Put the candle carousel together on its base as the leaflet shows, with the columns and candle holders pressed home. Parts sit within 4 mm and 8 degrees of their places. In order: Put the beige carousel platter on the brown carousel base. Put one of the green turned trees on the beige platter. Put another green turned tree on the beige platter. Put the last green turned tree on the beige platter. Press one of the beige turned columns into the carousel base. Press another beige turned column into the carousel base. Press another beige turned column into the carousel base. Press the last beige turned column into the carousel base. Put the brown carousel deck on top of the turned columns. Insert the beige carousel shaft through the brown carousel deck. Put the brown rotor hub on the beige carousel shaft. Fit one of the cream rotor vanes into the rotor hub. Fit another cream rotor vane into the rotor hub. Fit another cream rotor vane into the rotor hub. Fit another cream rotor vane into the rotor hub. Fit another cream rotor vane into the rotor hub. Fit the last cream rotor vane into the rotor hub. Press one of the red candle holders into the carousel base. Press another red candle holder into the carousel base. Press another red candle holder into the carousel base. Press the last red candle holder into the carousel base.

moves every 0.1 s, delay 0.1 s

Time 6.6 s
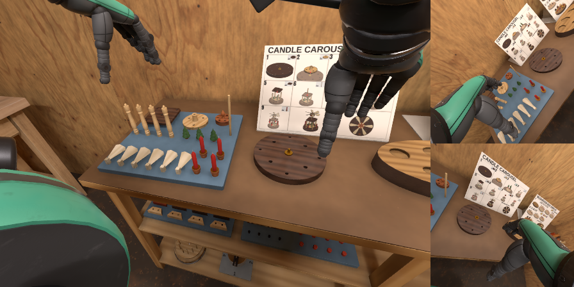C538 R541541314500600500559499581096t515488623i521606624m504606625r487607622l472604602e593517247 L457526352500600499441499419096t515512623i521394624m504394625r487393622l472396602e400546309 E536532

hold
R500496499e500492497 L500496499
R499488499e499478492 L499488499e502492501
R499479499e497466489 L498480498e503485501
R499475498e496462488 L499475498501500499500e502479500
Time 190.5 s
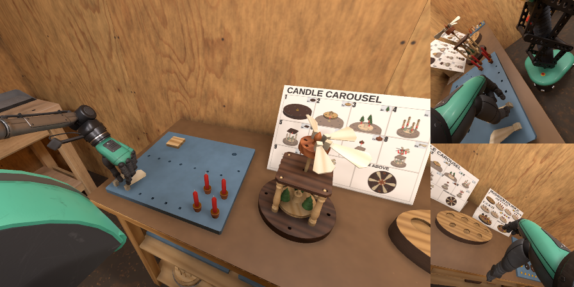C535 R635542239516597520557474578096t515488623i521606624m504606625r487607622l472604602e588539138 L422611363499600493408502539008t515469624i516437626m506457574r490459566l479460559e394533303 E536532

hold
L501506502500502501500t500502500i499498500
L502512503500503501500
L501513502
L500509500
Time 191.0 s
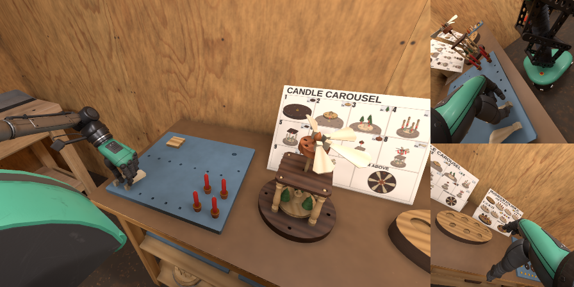C535 R635542239516597520557474578096t515488623i521606624m504606625r487607622l472604602e588539138 L422614364498600493409501541010t515471624i515435626m506456574r490459566l479460559e396534306 E536532

L500504499
L500501499
hold
hold
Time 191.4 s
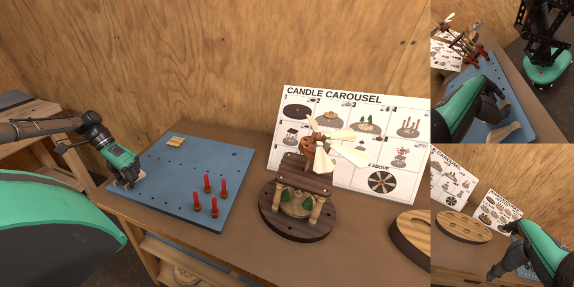C535 R635542239516597520557474578096t515488623i521606624m504606625r487607622l472604602e588539139 L422616364498600493409501541010t515471624i515435626m506456574r490459566l479460559e396535306 E536532

L500501501t500497500i500504500
L499501501499500500500t500495500i501506500
Li501506500
Lt500496500i501505500
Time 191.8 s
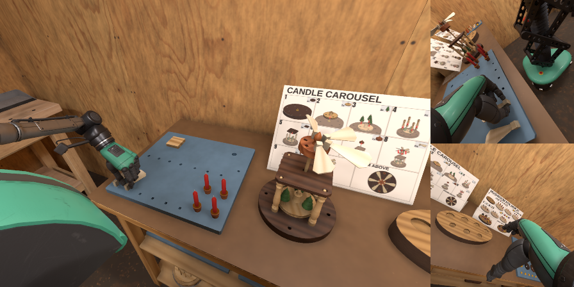C535 R635542239516597520557474578096t515488623i521606624m504606625r487607622l472604602e588539138 L422616364498600492409502541004t515467624i516440626m506456574r490459566l479460559e396535306 E536532

Lt500496500
Lt500499500i500503499
Lt501495498i501508497m500500498r500500499l500500499
Lt501490496i502513495m500500497r500500497l500500497
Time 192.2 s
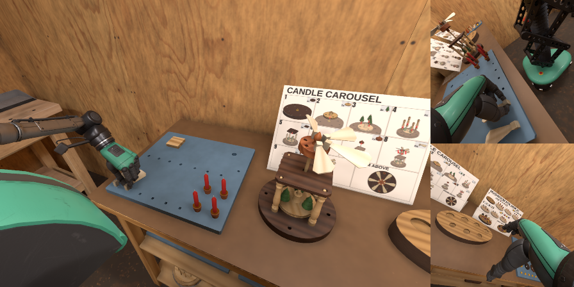C535 R635542239516597520557474578096t515488623i521606624m504606625r487607622l472604602e588539138 L422616364498600492409502541002t515466624i516442626m506456574r490459566l479460559e396535306 E536532

Lt501488496i502513495l501500497
L500499500m500500497r500500497
Lt501488496i502513495m500500497r500500497l501499498
Lm500500497l500500498
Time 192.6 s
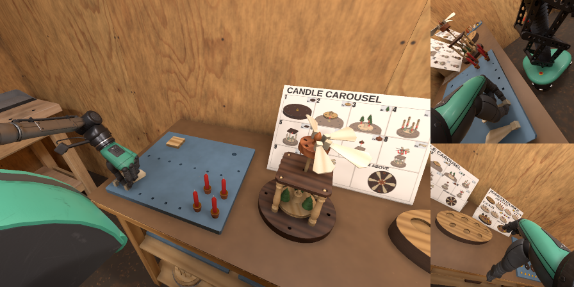C535 R635542239516597520557474578096t515488623i521606624m504606625r487607622l472604602e588539138 L422616364498600492409502541001t515465624i516443625m506456570r490459562l479460556e396535306 E536532

L500498500m500500497r500500497l500500498
L500491500m500500497r500500497l500500498
L501484499
L509478498500498501500m500500497r500499497l500499498
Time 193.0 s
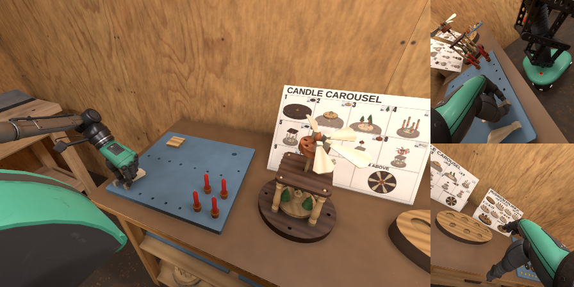C535 R635542239516597520557474578096t515488623i521606624m504606625r487607622l472604602e588539138 L423613364498600492409502541001t515465624i516443625m506456567r490460559l479460553e395534305 E536532

L518475497501496500500
L531472496501493500500
L542470494501490500500m500499497r499499499l500499499
L549469493501488500500
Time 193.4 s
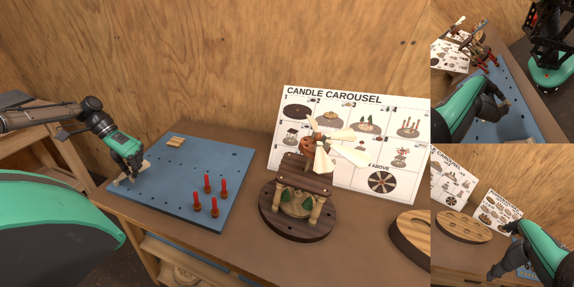C535 R635542239516597520557474578096t515488623i521606624m504606625r487607622l472604602e588539138 L435601362498600494405500532001t515465624i516443625m507456565r490459557l478459552e392530300 E536532

L551470493501486499500
L553471493502484499500
L554471492502483499500
L554472492502483499500
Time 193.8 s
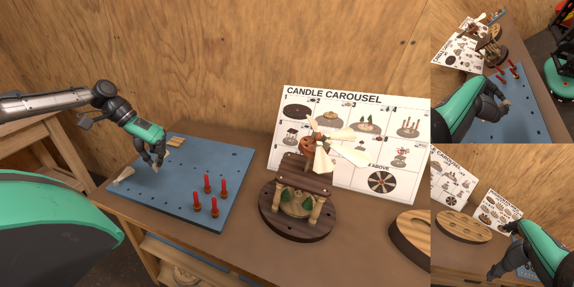C535 R635542239516597520557474578096t515488623i521606624m504606625r487607622l472604602e588539138 L458588359499600496400499509001t515465624i516443625m507455563r490458556l478458551e391527297 E536532

L554473492502482500500
L555473492502481500500
L556474493502481500500
L556475493502481500500
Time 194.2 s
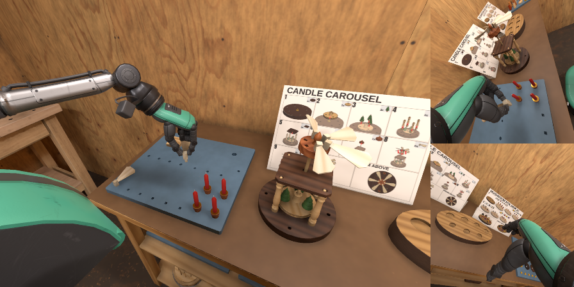C535 R635542239516597520557474578096t515488623i521606624m504606625r487607622l472604602e588539139 L482576356499600498402498482001t515465624i516443625m507455563r490458556l478458551e394528302 E536532

L556475492502481500500
L557476492502481500500
L557477492502481500500
L557478493502482500500e555523543
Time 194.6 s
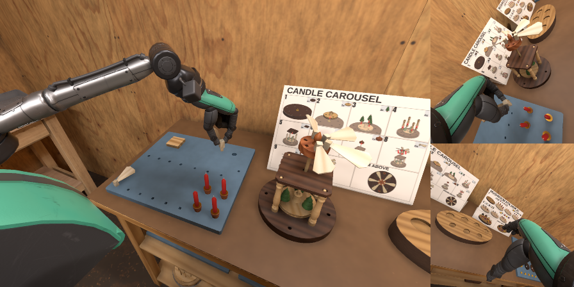C535 R635542239516597520557474578096t515488623i521606624m504606625r487607622l472604602e588539138 L507566352498600501410498456001t515465624i516443625m507455563r490458556l478458551e408539318 E536532

L558478493502483501500e564514540
L558480492501484501500
L557482491501486501500
L553487492501489501500
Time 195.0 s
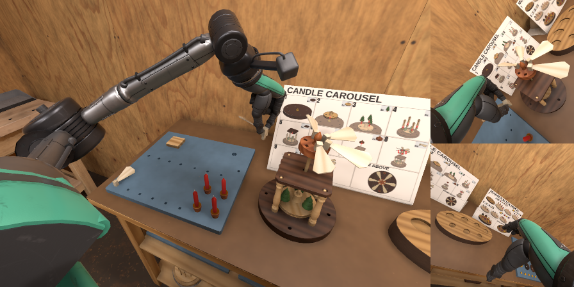C535 R635542239516597520557474578096t515488623i521606624m504606625r487607622l472604602e588539138 L532557349496600502423498436001t515465624i516443625m507455563r490458556l478458551e437543333 E536532

L546491493501491501500
L535496494500494501500
L524500496500496501500
L512501498
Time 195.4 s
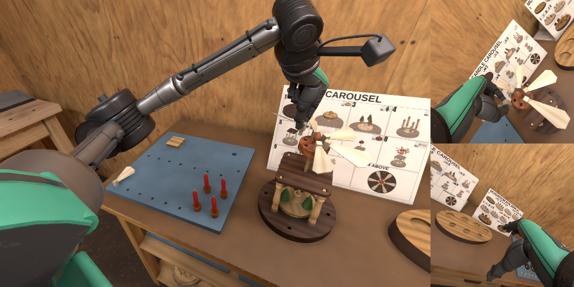C535 R635542239516597520557474578096t515488623i521606624m504606625r487607622l472604602e588539138 L548555347494600502430497429001t515465624i516443625m507455563r490458556l478458551e456542336 E536532

hold
hold
hold
hold
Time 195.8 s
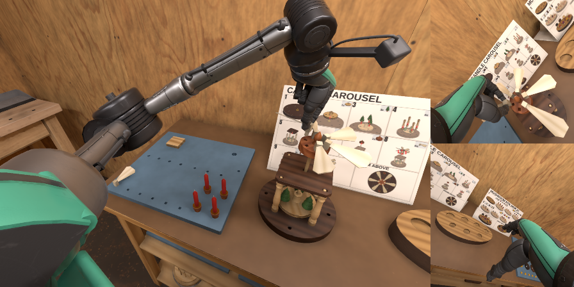C535 R635542239516597520557474578096t515488623i521606624m504606625r487607622l472604602e588539138 L549555346494600502430497428001t515465624i516443625m507455563r490458556l478458551e457542335 E536532

L502504500
L503507500500499500500
L501509500
L500509500
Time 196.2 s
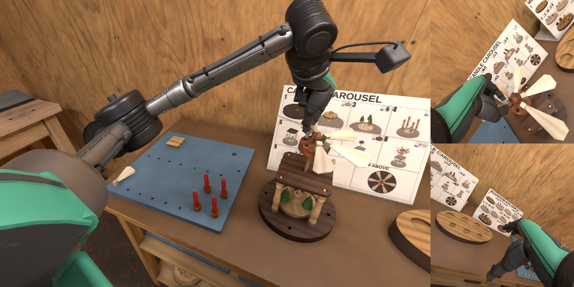C535 R635542239516597520557474578096t515488623i521606624m504606625r487607622l472604602e588539138 L549557346494600502431497428001t515465624i516443625m507455563r490458556l478458551e457543335 E536532

L499509501
L499508500
L499505500
L500502500
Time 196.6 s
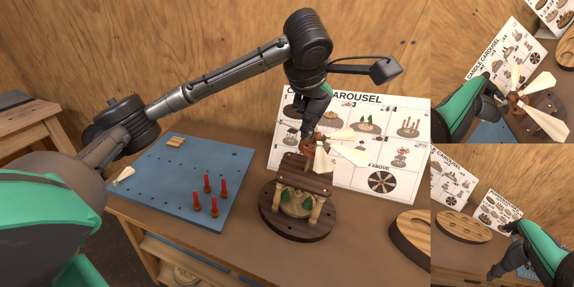C535 R635542239516597520557474578096t515488623i521606624m504606625r487607622l472604602e588539138 L549561347494600502431497428001t515465624i516443625m507455563r490458556l478458551e456544335 E536532

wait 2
Lt502491497i502509497r500499499
Lt500497499i500503499r500499500
Lt500501500i500499500r500501500
Lt500501500r500501500
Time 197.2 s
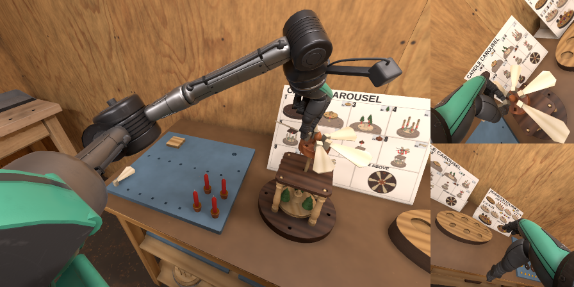C535 R635542239516597520557474578096t515488623i521606624m504606625r487607622l472604602e588539138 L549561347494600502431497428002t515466624i516443625m507455563r490457556l478458551e456544335 E536532

Lt500502500i500498500
Lt500502500
Lt500502500i499498500
Lt500501500
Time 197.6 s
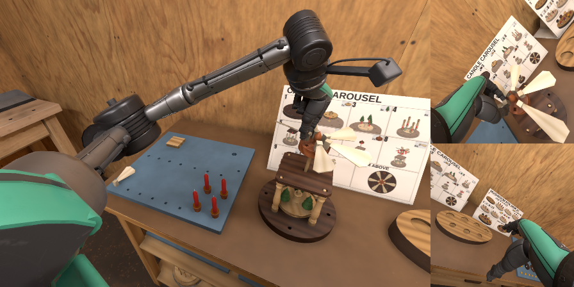C535 R635542239516597520557474578096t515488623i521606624m504606625r487607622l472604602e588539138 L549561347494600502431497428005t514468624i516441625m507455563r490459556l478458551e456544335 E536532

Lt501499500i500499500
L500498500t501499500i500498500m500500502r500500502l500501501
L500497500t501500500m500501505l501502503e499495501
L500495500m500501504r500501506
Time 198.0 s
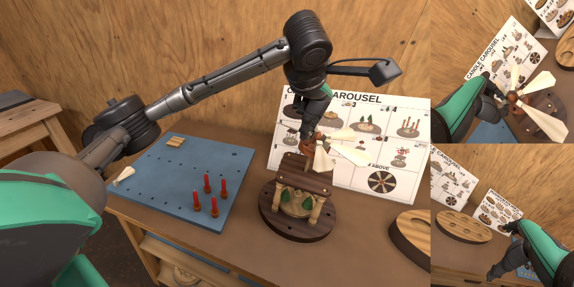C535 R635542239516597520557474578096t515488623i521606624m504606625r487607622l472604602e588540138 L549560347494600502431497428006t515468624i516439625m507455563r490459557l478459552e456543335 E536532

L499493500t500502501i500499500m500503505r500501504l501501506
L498487500500501500500m500502504
L495483500500502500500m500501504r500500502
L485482502500503500500r500500502l500500502
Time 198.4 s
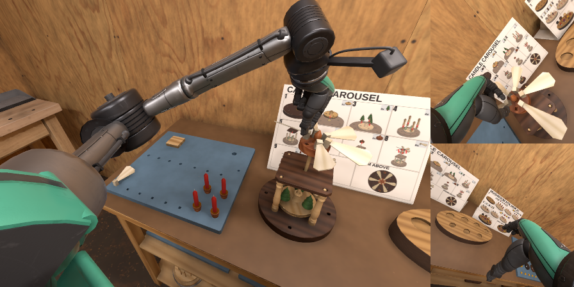C535 R635542238516597520557474578096t515488623i521606624m504606625r487607622l472604602e588539138 L548556346494600502430497428007t515470624i516437625m507458569r490460562l479460558e456541336 E536532

L473485504500504499500m500500502r500500502
L459493507500507499500m500500502r500500502
L448501509500509499500m500500502r500500502
L442509509499511499500r500500502
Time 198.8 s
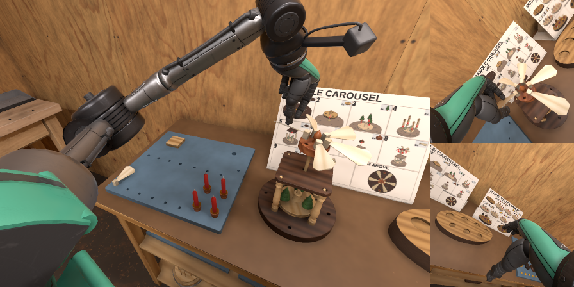C535 R635542238515597521557474578096t515488623i521606624m504606625r487607622l472604602e588539138 L535552349495600503424498435007t515470625i516437625m507458572r490460564l479460559e438541334 E536532

L441514509499513500500m500499501
L442517509499514500500m499499501
L442518509498514499500
L443520509498515499500m500499501
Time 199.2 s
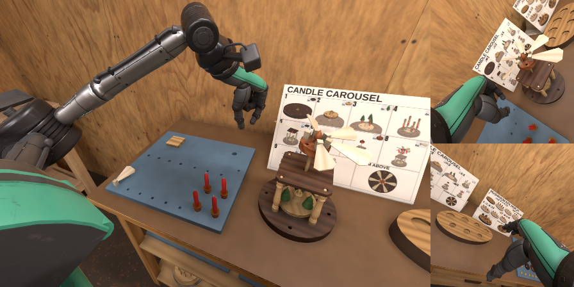C535 R635542238515597521557474578096t515488623i521606624m504606625r487607622l472604602e588539138 L510558353497600503413499450008t515470625i516437625m506457573r490460566l479460559e409539320 E536532

L443521510498516499500
L443523510498517499500i499500500
L444524510498517499500e476479464
L444524510498516500500
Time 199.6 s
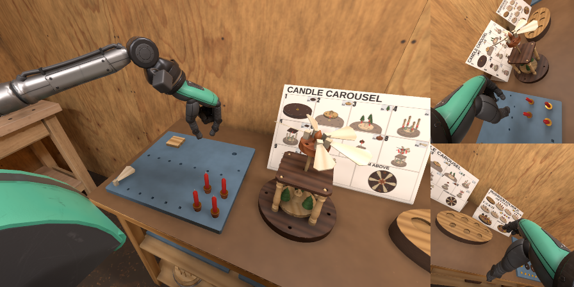C535 R635542238515597521557474578096t515488623i521606624m504606625r487607622l472604602e588539139 L485568357499600500404500472008t515470625i515437625m507456574r490460566l479460559e393527301 E536532

L445525510498517500500
L445527509498517500500
L446527509498517499500
L446527509498516500500
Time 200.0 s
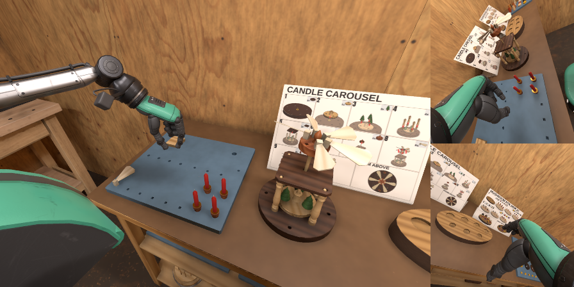C535 R635542238515597521557474578096t515488623i521606624m504606625r487607622l472604602e588539138 L461579361501600498400501496008t515470625i515437625m507456574r490460566l479460559e390525295 E536532

L446528509498516500500
L447529509499515500500
L448530509499514501500
L449531509498513501500
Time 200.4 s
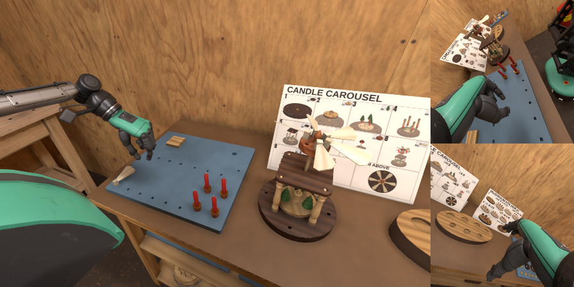C535 R635542238515597521557474578096t515488623i521606624m504606625r487607622l472604602e588539138 L437591364502600496402502519008t515470625i515437625m507456574r490460566l479460559e391528298 E536532

L450531508498512501500
L456530507499510501500
L463528506499508501500
L474523504499506502500
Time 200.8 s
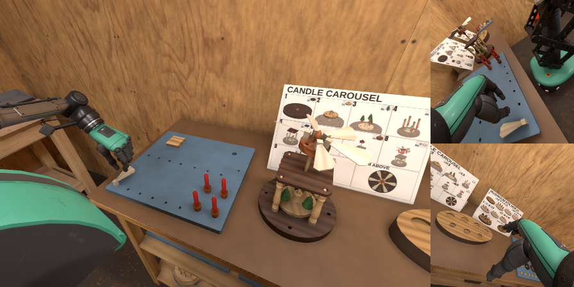C535 R635542238516597521557474578096t515488623i521606624m504606625r487607622l472604602e588539138 L417604367501600493406503534008t515470625i515437625m507456574r490460566l479460559e396533305 E536532

L485518503500504502500
L493510502
hold
hold
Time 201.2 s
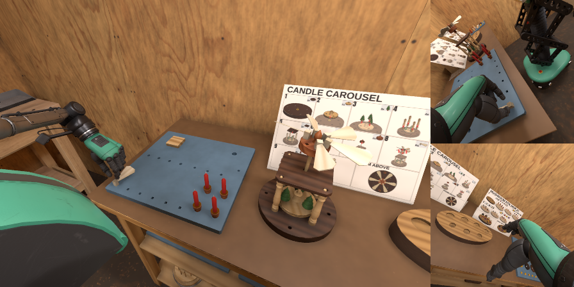C535 R635542238516597520557474578096t515488623i521606624m504606625r487607622l472604602e588539138 L410610369500600493408502539008t515470625i515437625m507456574r490460566l479460559e398536308 E536532

L501500500
hold
hold
L500506500501500499500t500501500i500498500
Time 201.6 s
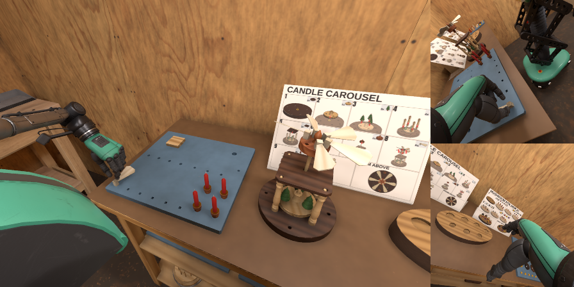C535 R635542238516597520557474578096t515488623i521606624m504606625r487607622l472604602e588539138 L411610369499600493408502539008t515470625i515437625m507456574r490460566l479460559e398536308 E536532

L500512500
L500512499
L500509500501501500500t500501500
L500505500
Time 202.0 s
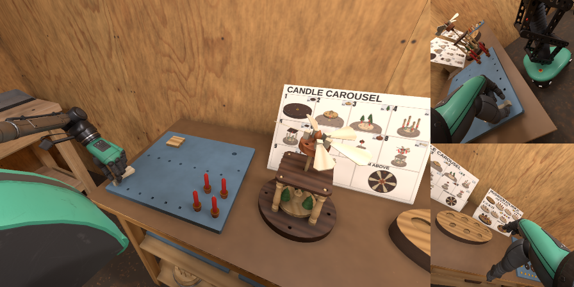C535 R635542238516597520557474578096t515488623i521606624m504606625r487607622l472604602e588539138 L411615369500600494408502539010t515471625i515435625m507456574r490460566l479460559e398537309 E536532

L500501500500500500500
hold
hold
L501501500t500496500i500503500
Lt500494500i500505500
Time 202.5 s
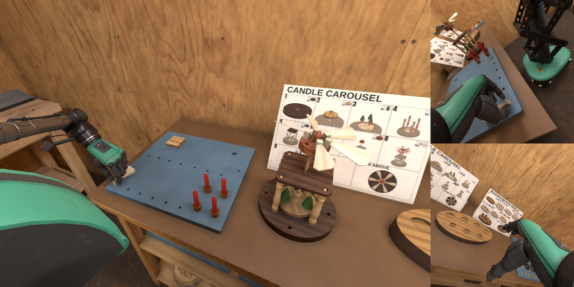C535 R635542238516597520557474578096t515488623i521606624m504606625r487607622l472604602e588539138 L411616369500600494408502539010t515471625i515436625m507456574r490460566l479460559e398538309 E536532

L500501499t500494500i500505500
L500500499t500495500i500505500
Lt501496499i501504499
Lt501491497i501509497m500500498r500500498l500500499
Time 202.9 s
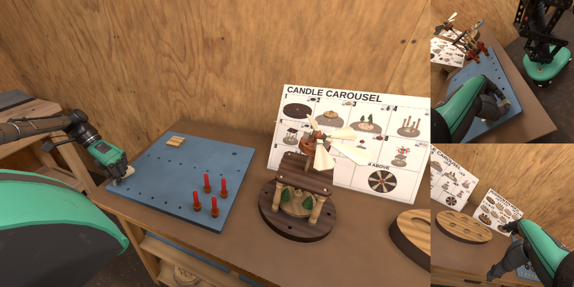C535 R635542238516597520557474578096t515488623i521606624m504606625r487607622l472604602e588539138 L411616368500600494408502539002t515465625i516441626m507456574r490460566l479460559e398537309 E536532

Lt501487495i502513495m500500497r500500497l500500497
Lm500500497l501500497
Lt501487496m500500497r500500497
Li502512496m500500497r500500497l501499498
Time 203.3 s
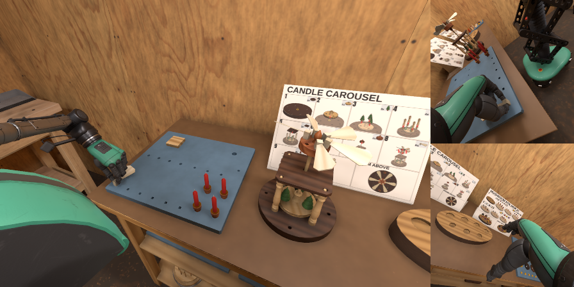C535 R635542238516597520557474578096t515488623i521606624m504606625r487607622l472604602e588539138 L411616368500600494408502539000t515464624i516442625m507456571r490460563l479460556e398537309 E536532

Lm500500497l500500498
Lm500500497r500500497l500500498
Lm500500497l500500498
Lm500500497r500499497l500499498
hold
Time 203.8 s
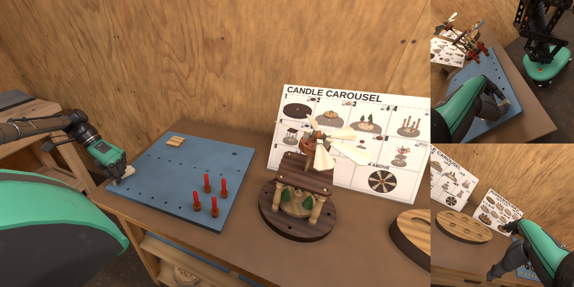C535 R635542238516597520557474578096t515488623i521606624m504606625r487607622l472604602e588539138 L411616368500600494408502539000t515464624i516442625m507456567r490460559l479460553e398537309 E536532

Lm500500497r500499498l500499498
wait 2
Lm500499498r499499499l500499499
Le500501500
Le500501500
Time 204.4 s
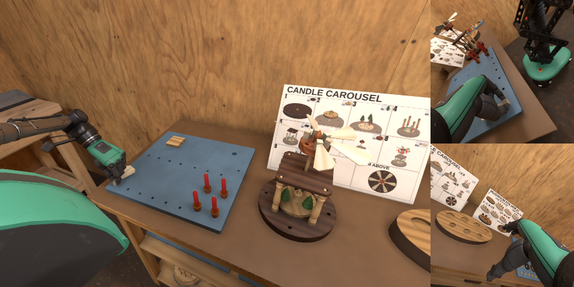C535 R635542238516597520557474578096t515488623i521606624m504606625r487607622l472604602e588539138 L411616368500600494408502539000t515464624i516442625m507455563r490459556l478458551e398538309 E536532

Lr500498499e500500500
L500500500e500500500
Le500500500
Le500500500
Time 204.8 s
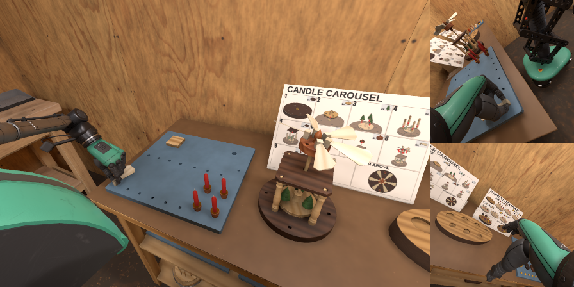C535 R635541238516597520557474578096t515488623i521606624m504606625r487607622l472604602e588539139 L411616368500600494408502539000t515464624i516442625m507455562r490457556l478458551e398537309 E536532

Le500500500
L500500499e500500500
L501498499e500500499
L500490500e498498497
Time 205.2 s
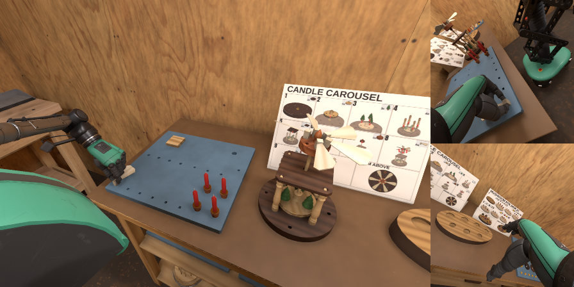C535 R635541238516597520557474578096t515488623i521606624m504606625r487607622l472604602e588539138 L411616368500600494408502539000t515464624i516442625m507455562r490457555l478458551e398537309 E536532

L503482499500499500500
L512477496500495500500
L524474494500491499500e485492481
L536471492500486499500e481502473
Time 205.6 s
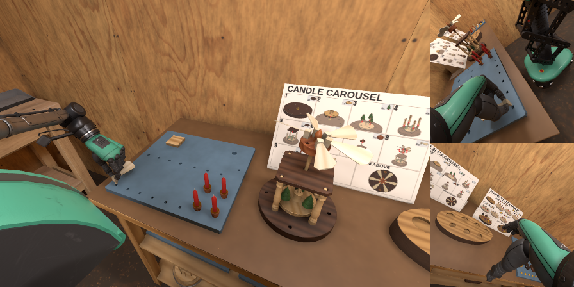C535 R635541238516597520557474578096t515488623i521606624m504606625r487607622l472604602e588539138 L414608367500600494406502535000t515464624i516442625m507455562r490457555l478458551e394534303 E536532

L547469490501481499500
Re501499500 L554469489501477499500e486551465
L556469488501474499500e491554470
L570465488502467498500e494547473
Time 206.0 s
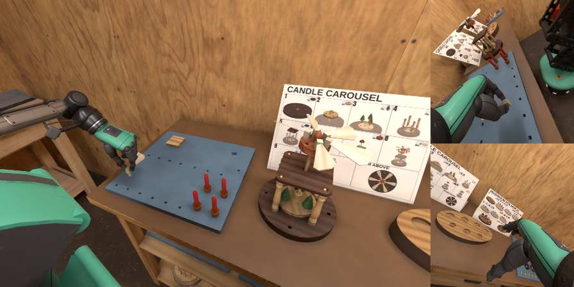C535 R635541238515597520557475578096t515488623i521606624m504606625r487607622l472604602e588538138 L430597363501600495401501512000t515464624i516442625m507455562r490457555l478458551e387541291 E536532

L582461487503461498500e496530478
L570466486503465498500e498508490
L559471487502467499500e499494500
L558473489502466499500e503488513
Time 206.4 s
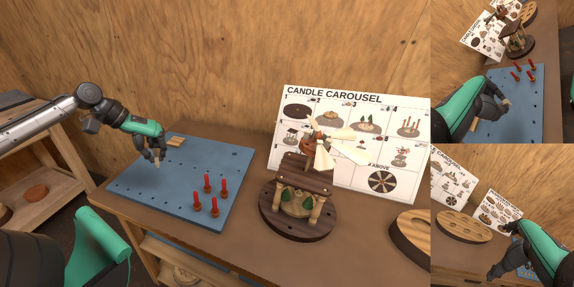C535 R635542239516597520557474578096t515488623i521606624m504606625r487607622l472604602e588539138 L461583358502600500408502461000t515464624i516442625m507455562r490457555l478458551e386548286 E536532

L557475489501467500500e508482528
L557475489501467500500e518478543
L559476488502467500500
L560475488502467499500
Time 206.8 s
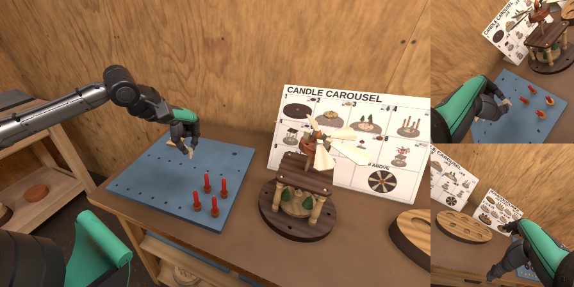C535 R635542239516597520557474578096t515488623i521606624m504606625r487607622l472604602e588539138 L486572353500600503437502422000t515464624i516442625m507455562r490457555l478458551e395538304 E536532

L561476488501467500500
L562477488501468500500
L563478487501470500500e591456544
L563480486500472501500
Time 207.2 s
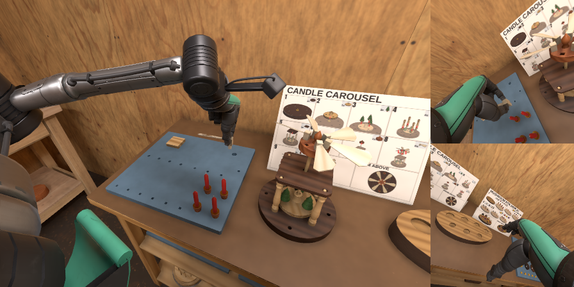C535 R635542239516597520557474578096t515488623i521606624m504606625r487607622l472604602e588539138 L511563348498600504480504402000t515464624i516442625m507455562r490457555l478458551e427520328 E536532

L563481486500475501500e593465512
L559485485500479501500e581463496
L552488487500484501500e568463484
L540493490500489500500e551473482
